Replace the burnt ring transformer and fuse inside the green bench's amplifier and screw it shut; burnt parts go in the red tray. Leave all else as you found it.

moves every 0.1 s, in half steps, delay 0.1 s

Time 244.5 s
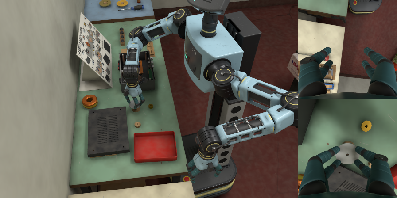C547 R477791515500600501566500425035t519475630i519526630m481526630r481475631e485739590 L549758391501600501597499524076t519546631i519454631m481454631r481546632e621691414

hold
hold
R501502504
hold
hold
R500502502t499504499i500491498m500492498r500509498
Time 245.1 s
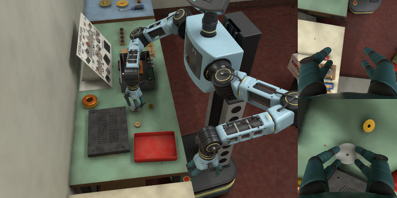C547 R477794515500600500566500425035t519475630i519526630m481526630r481475631e486741591 L549758391501600501597499524076t519546631i519454631m481454631r481546632e621691414

Rt499491502i500505501m500505501r500494501
Rt499477501i500521501m500521501r500478501
Rt500472501i500527501m500527501r500472501
Ri500527499m500527499r500475499
Ri500514499m500514499r500487499
Ri500505499m500505499
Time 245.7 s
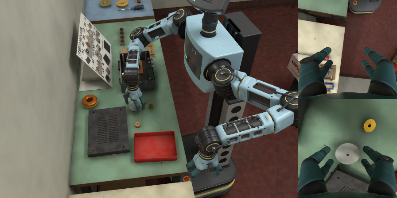C547 R477794515500600500566500425083t519450632i519548632m481548632r481452632e486741591 L549758391501600501597499524076t519546631i519454631m481454631r481546632e621691414

hold
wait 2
R502470508
R503416514
R501388545498482500500
R500394588500450500500
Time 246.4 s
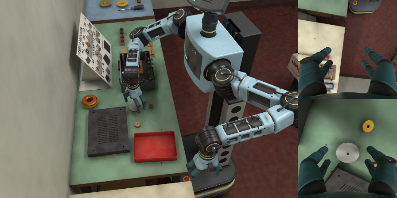C547 R477790516500600500566500425090t519447631i519553631m481553631r481447631e485739591 L549758391501600501597499524076t519546631i519454631m481454631r481546632e621691414

R498428633500422500500
R497462666502404500500
R496484680502398500500
R495492687502396500500
R497514666502408500500
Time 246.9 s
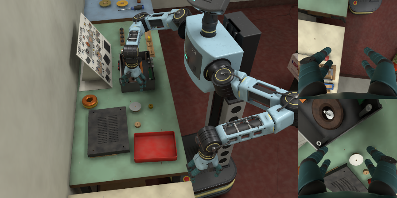C547 R476776540499600499593500463090t519447631i519553631m481553631r481447631e491728614 L549758391501600501597499524076t519546631i519454631m481454631r481546632e621691414

R498546631502426500500
R500570588502452500500
R499576547502474500500
R500566522
R502554508
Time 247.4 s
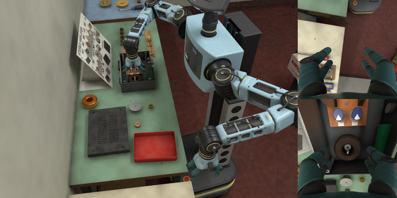C547 R475785564500600499600500510090t519447631i519553631m481553631r481447631e506719632 L549758392501600501597499524076t519546631i519454631m481454631r481546632e621691413

R503538504
hold
hold
R502502500
hold
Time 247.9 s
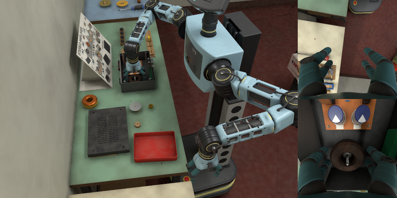C547 R475792565500600500599500511090t519447631i519553631m481553631r481447631e506721632 L549758391501600501597499524076t519546631i519454631m481454631r481546632e621691413

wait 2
Rt500504500i500494500m500494500r500504500
hold
Rt500504500i500494500r500504500
Rt500504500i500494500m500494500r500505500
Rt500504500i500494500m500494500
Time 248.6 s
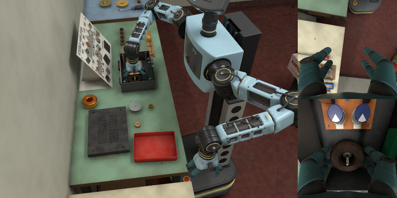C547 R475793565500600500599500511082t519450631i519548631m481548631r481450631e506721632 L549758391501600501597499524076t519546631i519454631m481454631r481546632e621691413

Rt500504500i500494500m500494500r500505500
Rt500504500i500494500m500494500r500505500
Rt500504500i500499500m500500501r500505500
Rt500504500r500499500
Rt500504500i500492500m500492500r500507500
Rt500514499i500474497m500473497r500524498
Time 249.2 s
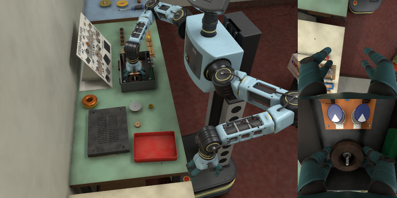C547 R475793565500600500599500511071t519456631i519544631m481545631r481455631e506721632 L549758391501600501597499524076t519546631i519454631m481454631r481546632e621691413

Rt500525496i500459490m500458490r500540492
Rt500528495i500455487m500455487r500544489
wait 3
R500496502
R500492500
R500486500
R500476500
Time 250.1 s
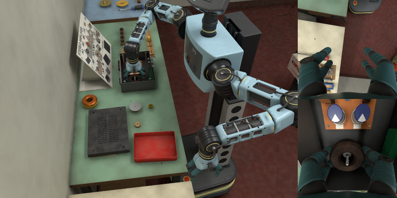C547 R475793565500600500599500511066t520459631i519540631m481542631r481457631e506721632 L549758391501600501597499524076t519546631i519454631m481454631r481546632e621691413

R502454500
R504430497
R506402489
R509382472
R519398435498500498500
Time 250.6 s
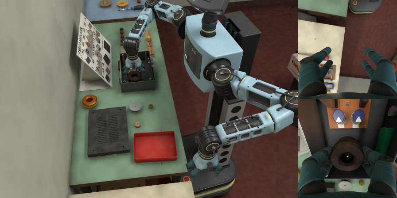C547 R475784564500600500599500511066t520459631i519540631m481542631r481457631e506719632 L549758392501600501597499524076t519546631i519454631m481454631r481546632e621691414

R530432396e425528434
R539466370e409548406
R542484357496498499500e410550388
R546490356e418550378
R548494355494500499500e429542370
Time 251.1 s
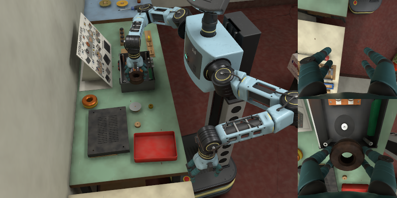C547 R479772548501600499599499511065t520459631i519540631m481542631r481457631e493724620 L549758392501600500597499524076t519546631i519454631m481454631r481546632e621691413

R548496355494500499500
R548494355494500499500
R548494354
R546492354494500499500
R546492354494500499500
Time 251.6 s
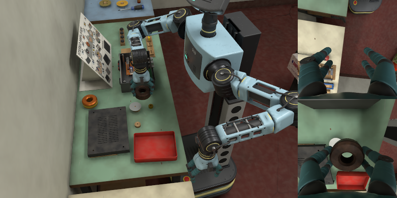C547 R489772516502600496599499511065t520459631i519540631m481542631r481457631e481731592 L549758391501600500597499524076t519546631i519454631m481454631r481546632e621691414

R546492354494500499500
R546492354492500500500
R544492354
R543492352492500500500
R541494353
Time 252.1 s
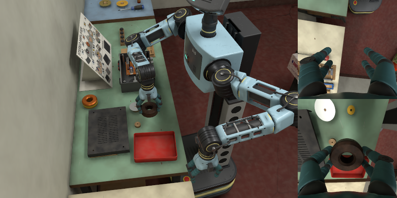C547 R497771490502600494599498511065t520459631i519540631m481541631r481457631e481733563 L549758391501600501597499524076t519546631i519454631m481454631r481546632e621691414

R542508357492500500500t498527495i501457487m501457487r501544488
R540524367i501457487m501457487r501544488
R531548402i501457487m501457487r501543488
R519562441i501457487m501457487r501543488
R507552476i501457487m501457487r501543488
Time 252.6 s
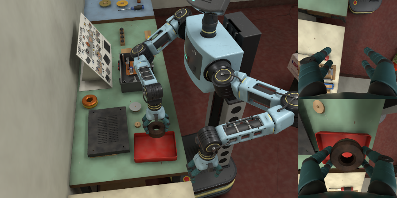C547 R505774461503600492599498511065t520459631i519540631m481542631r481457631e491730538 L549758391501600501597499524076t519546631i519454631m481454631r481546632e621691414

R501530494i501457487m501457487r501543489
Ri501457487m501457487r501543489
Ri501457487m501457487r501543488
Ri501457487m501457487r501543488
Ri501457487m501457487r502543488
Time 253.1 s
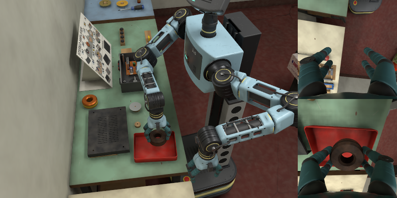C547 R506783455503599490599498511065t519459631i519540631m481542631r481457631e494733536 L549758391501600501597499524076t519546631i519454631m481454631r481546632e621691414

R503498504i501457487m502457487r502543488
R507512505498500500500i502457487m502457487r502543488
R511530504498500498500i502457487m502457487r502543488
R511544504i502457487m502457487r502543488
R507548503i502457487m502457487r502543488
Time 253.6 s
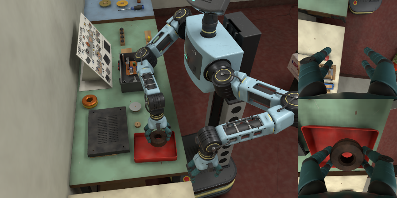C547 R506784455503599490599498511065t519459631i519540631m481542631r481457631e494734536 L549758391501600501597499524076t519546631i519454631m481454631r481546632e621691414

R505542503i502457487m502457487r502543488
R505530503i502457487m502457487r502543488
R503516504i502457487m502457487r502543488
R503506504i502457487m502457487r502543488
Ri502457487m502457487r502543488
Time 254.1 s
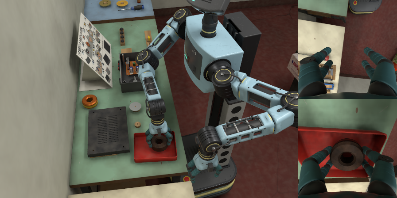C547 R508794455504599489599497511065t519459631i519540631m481542631r481457631e496737537 L549758391501600501597499524076t519546631i519454631m481454631r481546632e621691414

Ri502457487m502457487r502543488
R501498504498500500500i502457487m502457487r502543488
Ri502457487m502457487r502543488
Ri502457487m502457487r502543488
Ri502457487m502457487r502543488
R501494504500500500500i502457487m502457487r502543488
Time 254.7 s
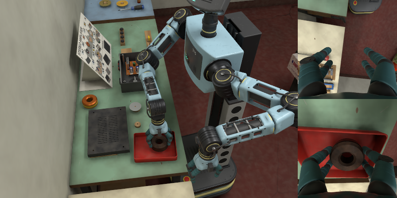C547 R508794455503599489599498511065t519459631i519540631m481542631r481457631e496737537 L549758391501600501597499524076t519546631i519454631m481454631r481546632e621691414

Ri502457487m502457487r502543488
Ri502457487m502457487r502543488
Ri502457486m502457487r502543488
Ri502457487m502457487r502543488
Ri502457487m502457487r502543488
Ri502457487m502457487r502543488
Ri502457487m502457487r502543488
Ri502457487m502457487r502543488
Ri502457487m502457487r502543488
Ri502457487m502457487r502543488
Ri502457487m502457487r502543488
Ri502457487m502457487r502543488
R502500502t499515499i501475496m501475496r501525497
R502502502t500501500i500498500m500498500r500502500
R504504501t500498500i500502500m500502500r500498500
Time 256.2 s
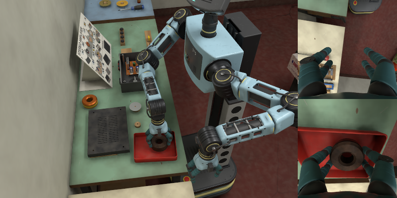C547 R508794455503599490599498511066t519459631i519540631m481542631r481457631e496737537 L549758391501600501597499524076t519546631i519454631m481454631r481546632e621691414

Rt500496500i500504500m500504500r500496500
R503502504498500498500t500491500i500510500m500508500r500492500
Rt499488500i500513500m500511500r500489500
Rt499492500i500509500m500508500r500492500
Rt499497500i500504500m500503500r500498500
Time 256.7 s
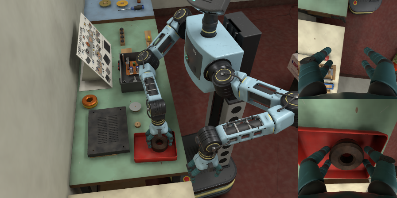C547 R508795455503599489599498511079t520452631i519547631m481548631r481451631e496738537 L549758391501600501597499524076t519546631i519454631m481454631r481546632e621691414

hold
Rt500501500
R497474505
R492422510
R471394526500510500500
R434406556504532499500
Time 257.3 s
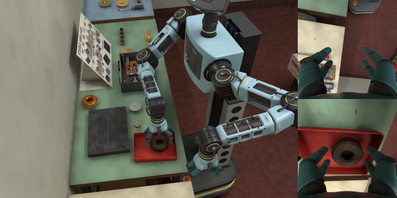C547 R507791456504599489599498511091t519447631i519553631m481553631r481446631e495737537 L549758391501600501597499524076t519546631i519454631m481454631r481546632e621691414

R399442584505552497500
R373472599507564494500
R362488606507568494500
R359496610507568496500
R360500612507568496500
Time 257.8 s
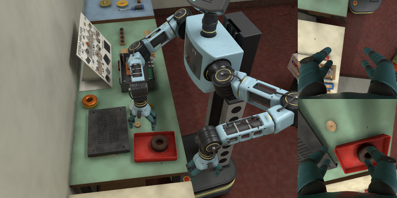C547 R486779472503600490597495476091t519447631i519553631m481553631r481446631e486734550 L549758391501600501597499524076t519546631i519454631m481454631r481546632e621691414

R360500616508568498500
R360498616508570498500
R360496614506570499500
R360494612506568499500
R357496611506568499500
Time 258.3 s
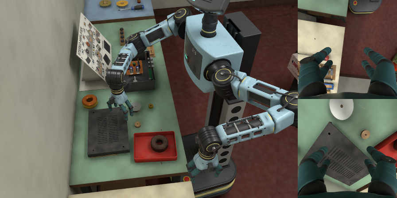C547 R461779491501600494578495438091t519447631i519553631m481553631r481446631e481734567 L549758391501600501597499524076t519546631i519454631m481454631r481546632e621691414

R357496611506568501500
R357498611504568501500
R361498610505566503500
R369498606505564503500
R385498597505558503500
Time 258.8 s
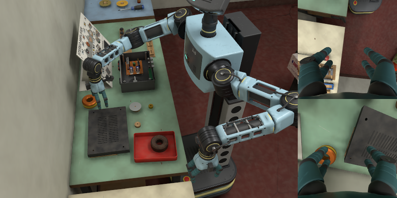C547 R430778514500600497538497408091t519447631i519553631m481553631r481446631e479730574 L549758391501600501597499524076t519546631i519454631m481454631r481546632e621691414

R408500580503548504500
R436502558503534504500
R464500532
R485500515
hold
